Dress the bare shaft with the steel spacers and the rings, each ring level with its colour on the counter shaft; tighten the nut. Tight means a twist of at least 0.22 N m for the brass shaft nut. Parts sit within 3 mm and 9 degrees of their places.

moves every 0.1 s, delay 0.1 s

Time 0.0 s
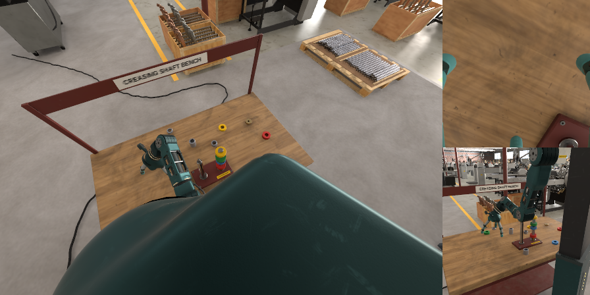C561 R420687328486599505592511539148t500416653i573542653m427542653e474635272

hold
R498499494t500506500i495497500m505497500
R495498484501499501500t500512500i490494500m510494500
R491496469504497501500t500511500i490494500m510494500
R486494453507495501500t500508500i491495500m509495500
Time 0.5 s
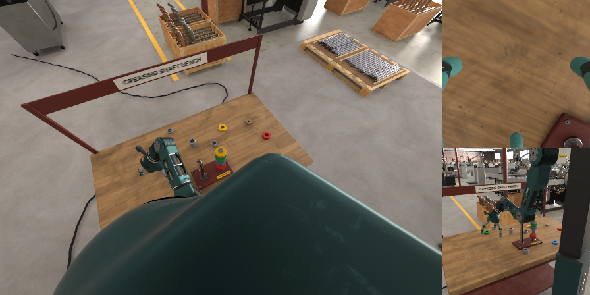C561 R419687323485599507591511540133t500425653i565537653m435537653e475636269

R483492442508491503500t500506500i491495500m509495500
R483492437508487507500t500505500i491495500m509495500
R484492439506487511500t500506500i491495500m509495500
R485493443504490513500t500507500i491495500m509495500
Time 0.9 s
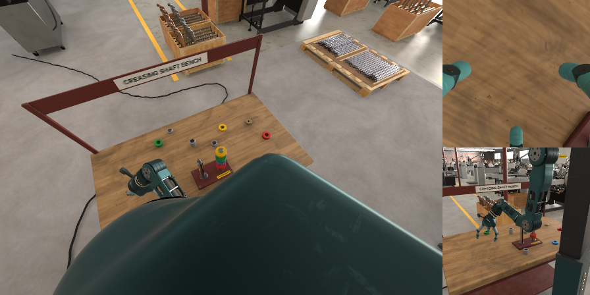C561 R412683299477596516583511554111t500433653i554531653m446531653e481641252

R489494455503493511500t500508500i490494500m510494500
R492496468502496507500t500508500i490494500m510494500
R495498483501498504500t500508500i490494500m510494500
R498499493t500508500i490494500m510494500
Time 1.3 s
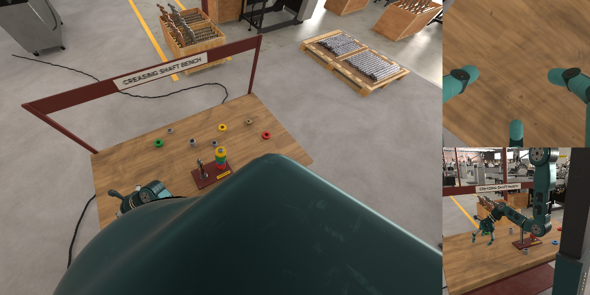C561 R407681281463591517576519562086t500443653i542524653m458524653e491642241

R499500499t500508500i495497500m505497500
Rt500510500i496498500m504498500
R500500501m502499499
Rt500506498i490494497m510494497
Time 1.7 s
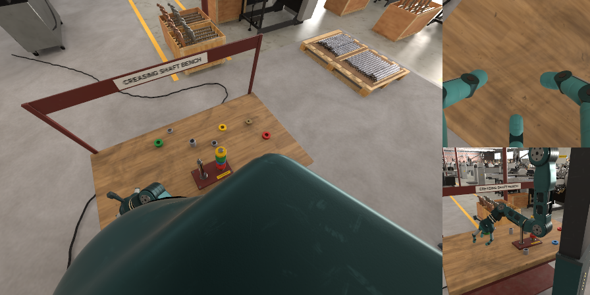C561 R407681280462591517576520562067t500455653i535520653m465520653e492642239

Rt500503500i499499500m501500500
Rt500505499i496498499m503498499 B499500497
Rt500503501i504502501m496502501 B497500490
B493500481
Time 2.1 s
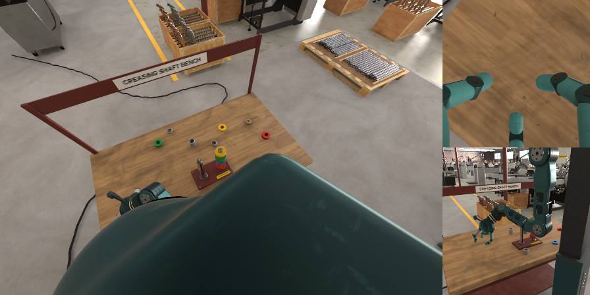C561 R407681280462591517576520562056t500461652i530518652m469518652e492642240

B490500471
R502499500 B487500461
B484501452
B481501445
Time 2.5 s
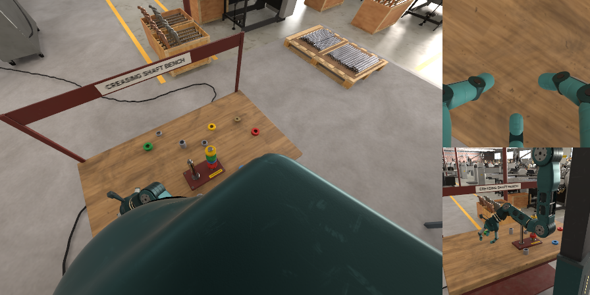C561 R407681280462591517576520562060t500461653i533519653m467519652e491642240

R500500500 B478501439
B476501432
R501500500500501500500 B475502426
B474502422
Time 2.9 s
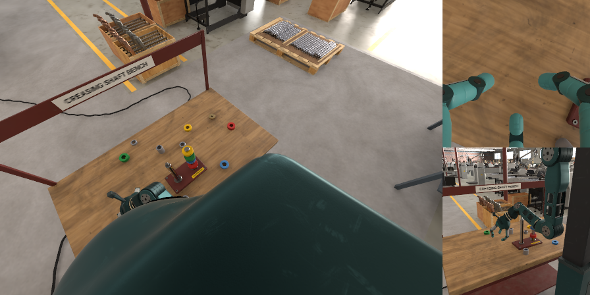C561 R407681280462591517576520562060t500461653i533519653m467519652e491642240

B472502421
B472502420
B472502419
B472502420
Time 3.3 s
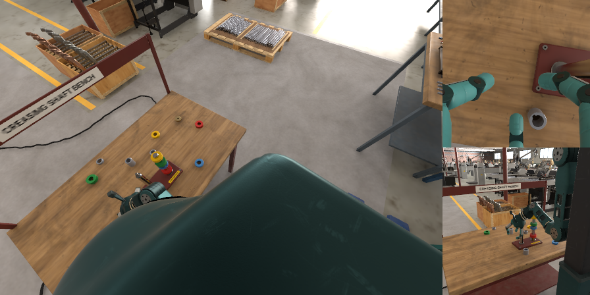C561 R407681281462591517576520561060t500461653i533519653m467519652e490642240

B472502421
B474502425
B476502430
B478502435
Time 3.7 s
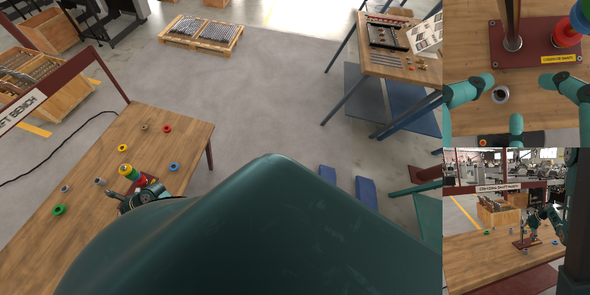C561 R407681281462591517576520561060t500461653i533519653m467519652e490642240

B480502442
R499500500 B482501450
B484501458
R499500499 B488501465
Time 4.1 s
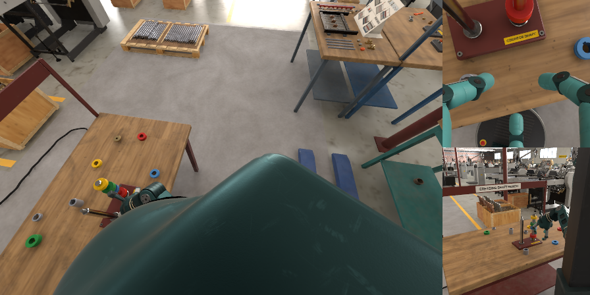C561 R407681281462591517576520561060t500461653i533519653m467519652e491642240

B491501474
B495501484
R498500500500499500500
B505501496
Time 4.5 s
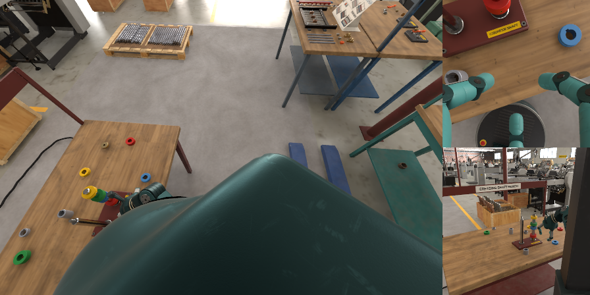C561 R406681280462591517576520562060t500461653i533519653m467519652e492642240

B514501492
R499501501 B525500485
B535500477
B544499472
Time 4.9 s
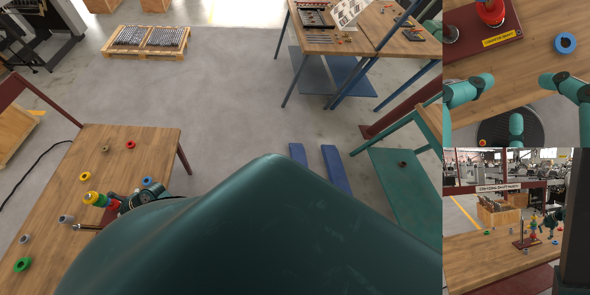C561 R406680281462591517576520562060t500461653i533519653m467519652e492642239

R498502503 B551499468
B558498466
R500500501 B563498463
B567497461
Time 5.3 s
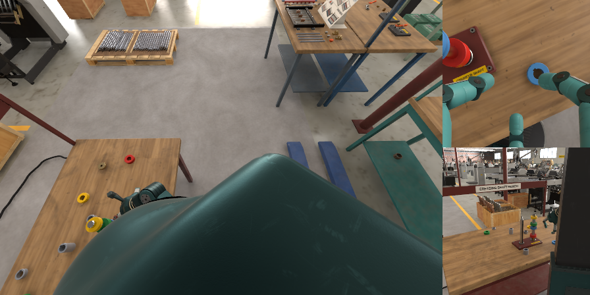C561 R407681281462591517576520562060t500461653i533519653m467519652e495642238

B568497460
B568497462
B566497464
B564497465
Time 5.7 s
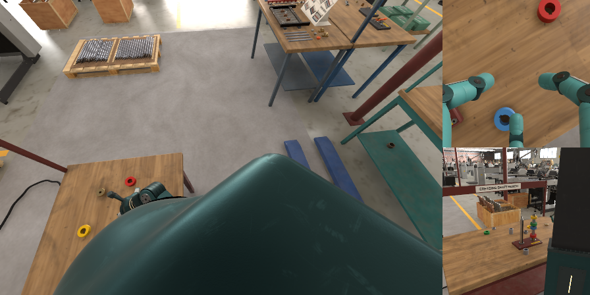C561 R407681280462591517576520562060t500461653i533519653m467519652e495642237

B559498468
B553498473
B546498476
B537499481
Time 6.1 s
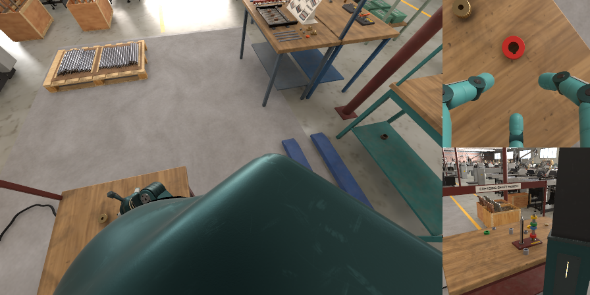C561 R407681280462591517576520562060t500461653i533519653m467519652e494642238

B527499487
B517499492
hold
hold
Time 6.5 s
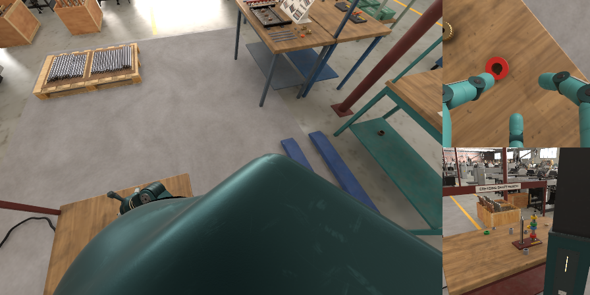C561 R407681280462591517576520562060t500461653i533519653m467519652e493642239

hold
hold
hold
hold
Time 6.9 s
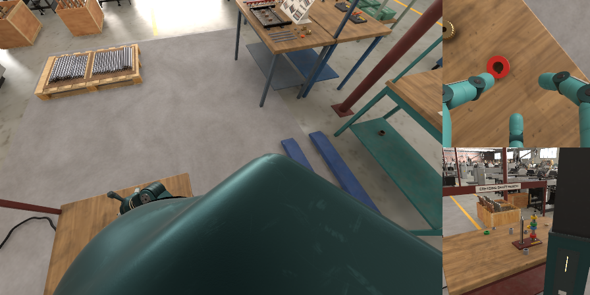C561 R406681281462591517576520562060t500461653i533519653m467519652e492642240

R497502492499499499500
R495503479498498499500
R492505464497496499500
R489506454497493500500
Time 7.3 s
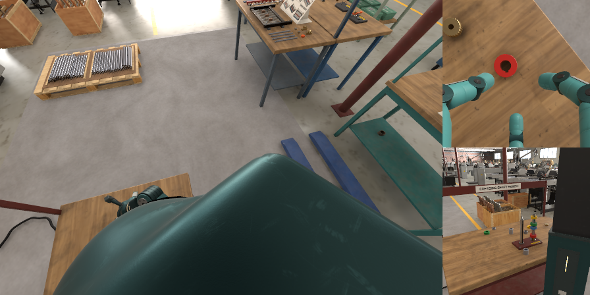C561 R405682274463592514575520563060t500461653i533519653m467519652e493642239

R486508446497489502500
R485510441497486503500
R485511439497483502500
R485511439496481500500
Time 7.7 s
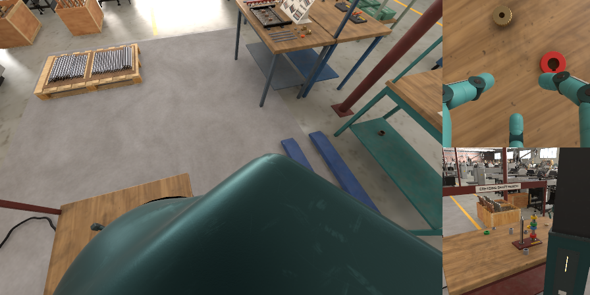C561 R399685250460591504563524574060t500461653i533519653m467519652e496642239

R486512439495481497500
R487513440494482495500
R488515440492484493500
R489517440491486492500
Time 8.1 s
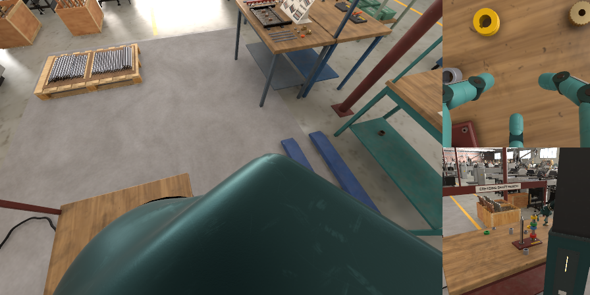C561 R394691224466593488542527587060t500461653i533519653m467519652e489642242

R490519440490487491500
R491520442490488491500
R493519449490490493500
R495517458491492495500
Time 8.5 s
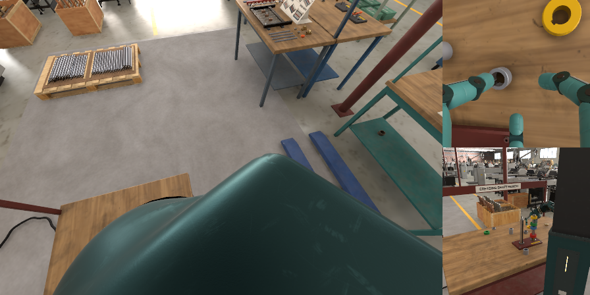C561 R391700198482594471530533589060t500461653i533519653m467519652e473641240

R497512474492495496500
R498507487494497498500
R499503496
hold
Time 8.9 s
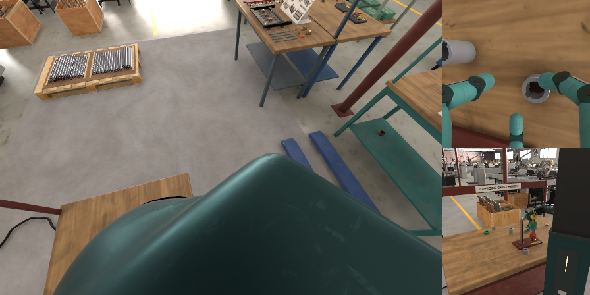C561 R390704188489591461526540588060t500461653i533519653m467519652e463638237

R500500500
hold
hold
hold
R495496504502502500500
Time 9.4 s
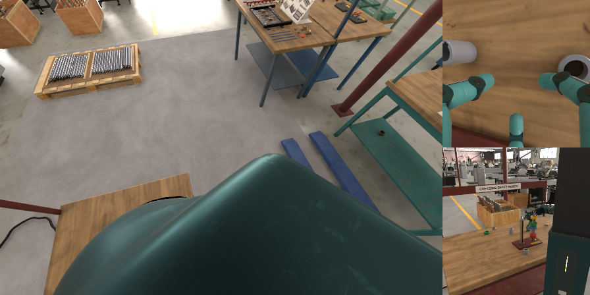C561 R390704188488591461526541588060t500461653i533519653m467519652e463638237

R488491509505505500500
R482489513509511499500
R479490516511518498500
R479495517508526499500
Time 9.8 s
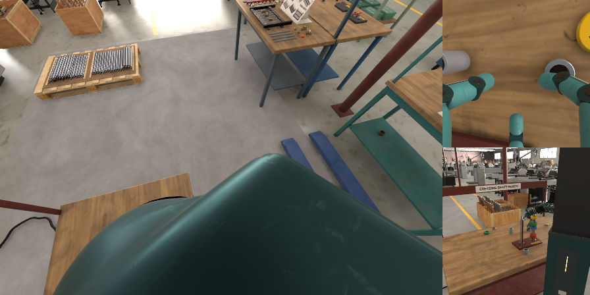C561 R385702191486594469533534588060t500461653i533519653m467519652e462637237

R482500516503531502500
R488506512495528505500
R493509509490523506500
R497509506491516505500
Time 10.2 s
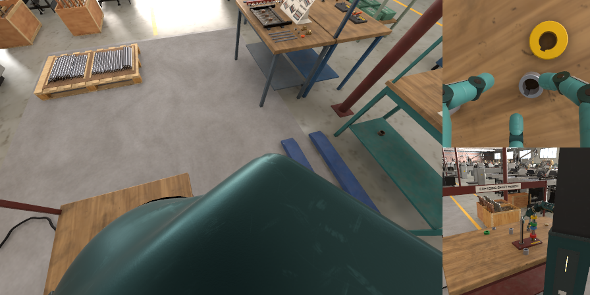C561 R377701198475595480565532569060t500461653i533519653m466519652e466639236

R499507503495510503500
R500505501498505502500
R500502500499502501500
hold
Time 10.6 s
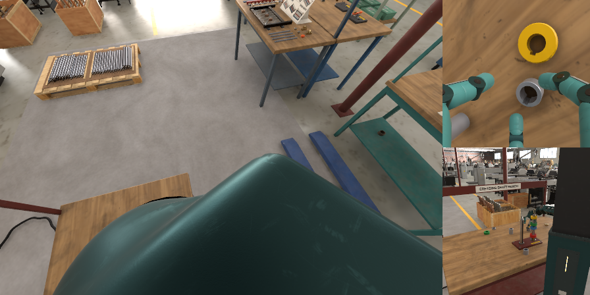C561 R376704199467591476574541553060t500461653i533519653m466519652e469640237

hold
R500502500500504500500
R500505500500507500500
R500506500501509500500
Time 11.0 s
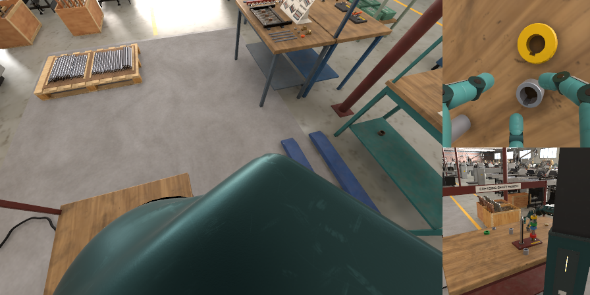C561 R376705199466591477576541551060t500461653i533519653m466519652e470640237

R500506500501509500500
R500508499500506500500
R500511500
R500507500
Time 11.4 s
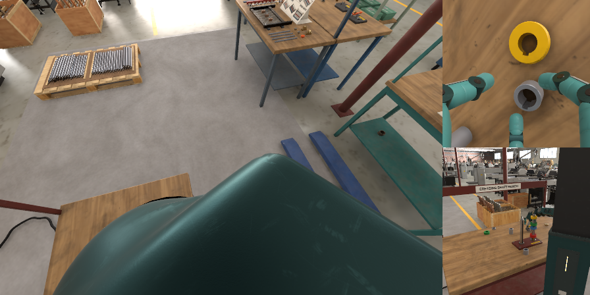C561 R376708200464592482581540542060t500461653i533519653m466519652e470640236

hold
R500500500
hold
Ri492495500m508496500
Ri493496501m507496501
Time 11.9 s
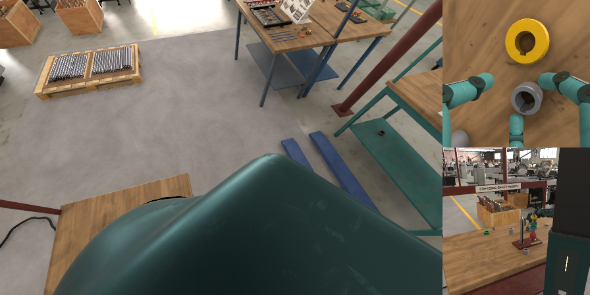C561 R376710199464591482581540542060t500461653i533519653m466519652e469640236

Ri493496501m507496501
Ri492495500m508495500
Rm509495499
Ri492495498m509495498
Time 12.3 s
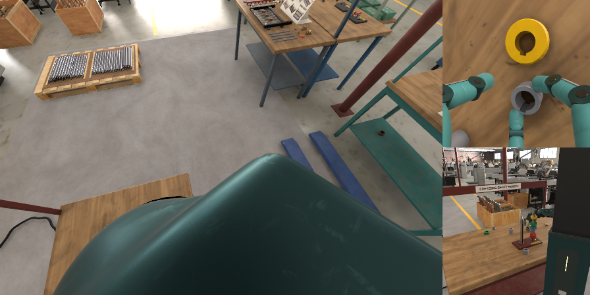C561 R376710199464591482581540542049t500461653i526515654m474515654e470640236

Ri488493496m509495498
Ri487493495
hold
Ri487493495
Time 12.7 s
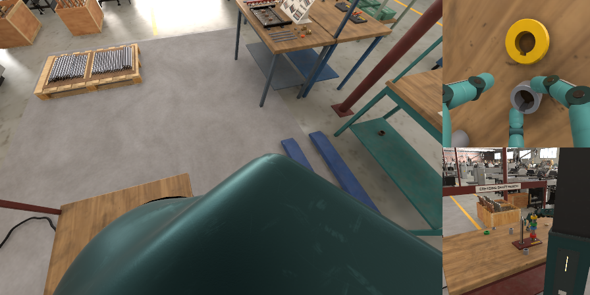C561 R376710199464591482581540542047t500461653i524514654m475515654e469640236

hold
hold
Rt500512500i494497497
Ri492495496
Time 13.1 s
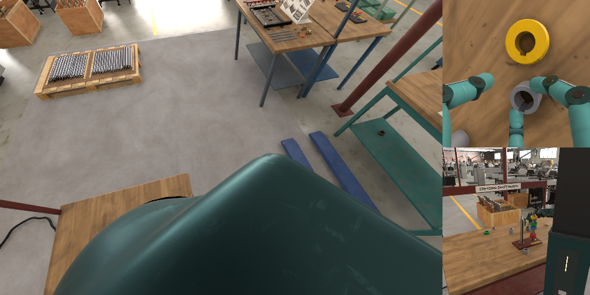C561 R376710199464591482581541542047t500461653i523514654m474515655e469640236

Rt500512499i489494495
Rt500508499i487493495
Rt500505500
hold
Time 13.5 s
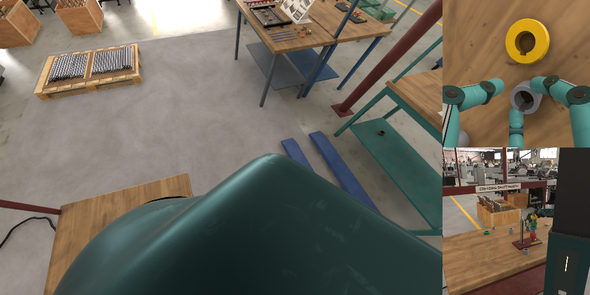C561 R376710199464591482581540542037t500476652i524514653m475515655e469640236

hold
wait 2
R500498500
R500492500e500491500
R499484500e499483500
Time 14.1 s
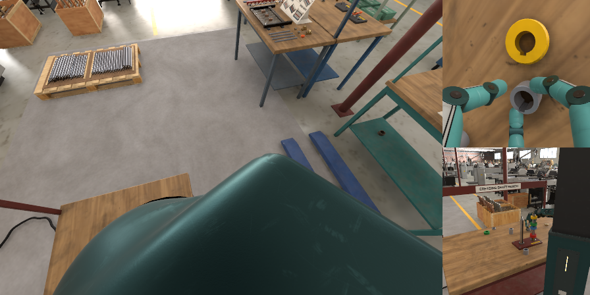C561 R376709199464591482581540542036t500478653i523513653m474515655e470640236

R499480500e499479500
R500485500e500484500
R500492500e500492500
R500498500
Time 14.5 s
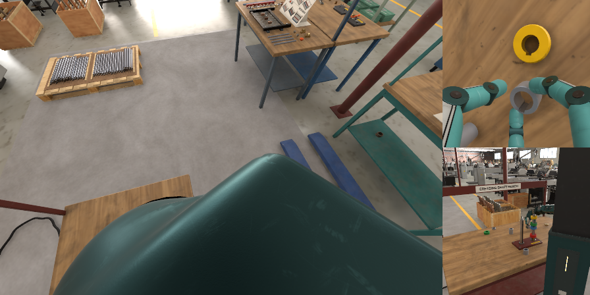C561 R376710199464591482581540542036t500478653i523513653m474515655e469639236

hold
hold
hold
R504494497500499500500
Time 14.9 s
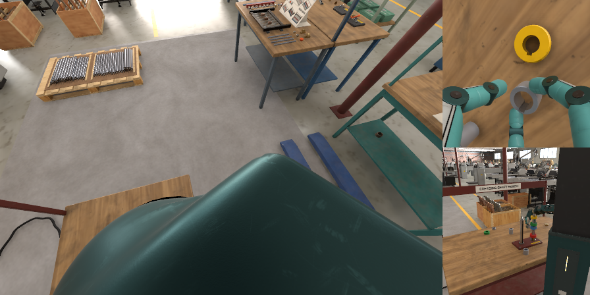C561 R376710199464591482581540542036t500478653i523513653m474515655e469639236

R508487492500497500500
R515477487501494499500
R521469482502491498500
R527460478504488498500
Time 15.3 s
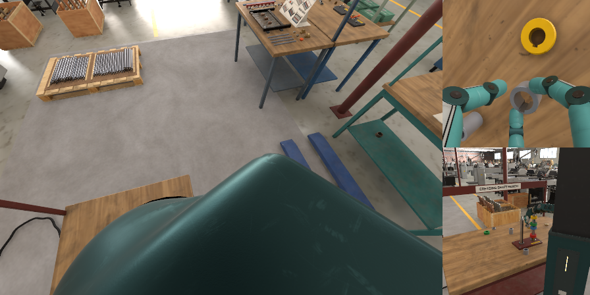C561 R379704196465592481579540546035t500478653i523513653m473515655e473640236

R531455477506486498500
R534453477507484497500
R536453478508482497500
R538454480506479497500
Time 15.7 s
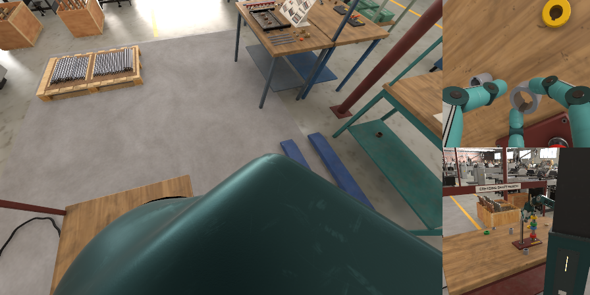C561 R392686187472594482570533564035t500478653i523513653m473515655e480641237

R541456482503478496500
R544458485500477497500
R547460486496476498500
R550465486493476498500
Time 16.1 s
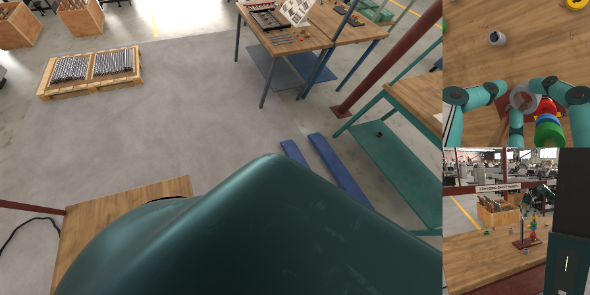C561 R410667180480596480547527584035t500478653i522513653m473515655e482642238

R552471486491477498500
R551480486491481498500
R547488486493485499500
R536495488496490499500
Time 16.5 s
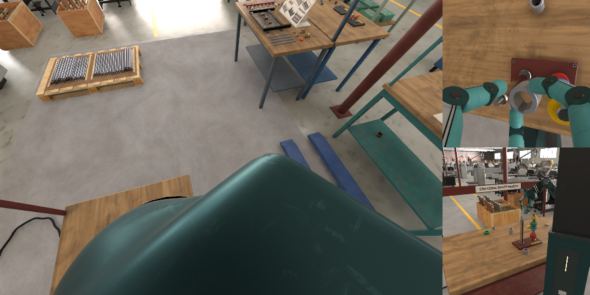C561 R432655173491593465520537591035t500478653i522513653m473515655e488642241

R524498491497494499500
R511499495498497499500
hold
R500500500
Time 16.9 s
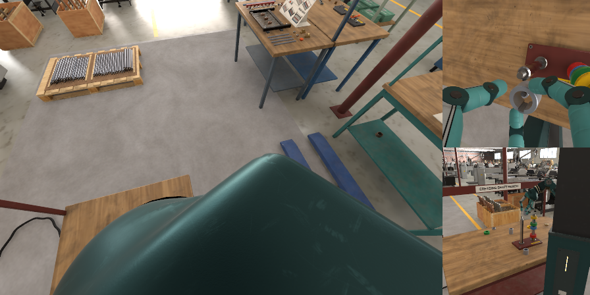C561 R443653170495591460511541591035t500478653i522513653m473515655e492642244

hold
R500500499
R496500494500499499500
R492501488499499498500
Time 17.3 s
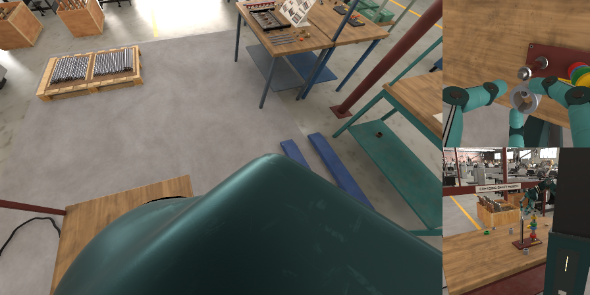C561 R443653169495591459511541591035t500478653i522513653m473515655e492642244

R491505486499499496500
R492509487499498496500
R495514492499499498500
R498516498
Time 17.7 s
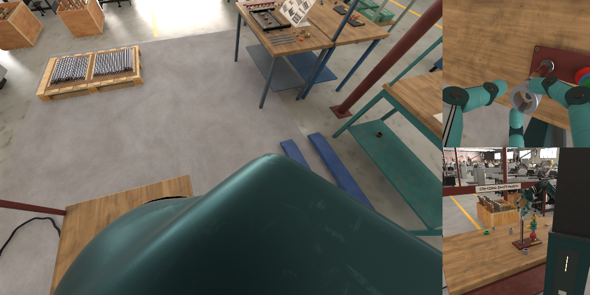C561 R440656164501591459511541591035t500478653i522513653m473515655e487642240

R501514501
R501510501
R500509500
R500509500
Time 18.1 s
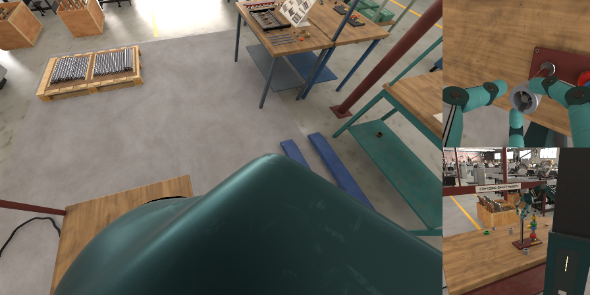C561 R439661163501591458511542590035t500478653i522513653m473515655e488642241

R500508500
R500507500
hold
hold
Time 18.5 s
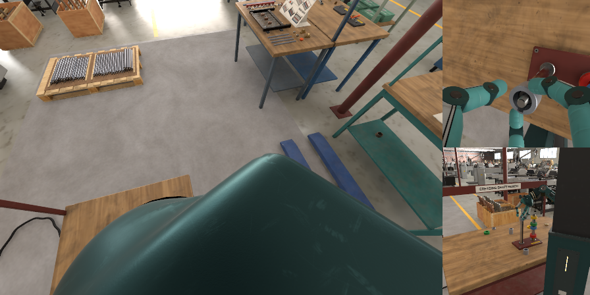C561 R440665163501591458511542590035t500478653i522513653m473516655e490642242

hold
R499503499504500500500
R499507498510499499500
R499511496520498498500
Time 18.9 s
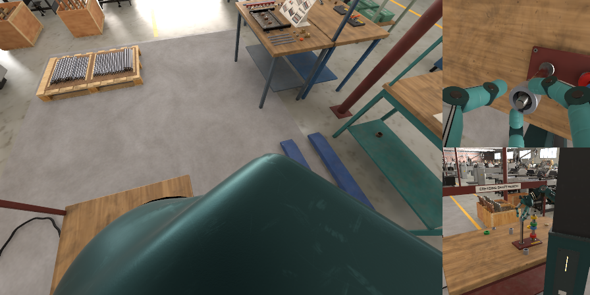C561 R440666163501592460511540591035t500478653i522513653m473516655e489642242

R499515494528498497500
R499517493533499497500
R499518493535499497500
R499516494532499497500
